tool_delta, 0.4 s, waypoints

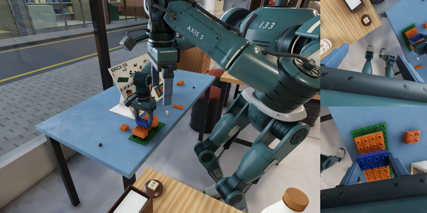R -75 494 714, -1 100 0, -87 -1 50, 63. L 3 216 461, 0 100 0, -26 0 97, 110. Base. Camera 575, 0 50 86, 100 0 0

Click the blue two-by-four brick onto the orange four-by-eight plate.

R498500507500500500490 L500500500
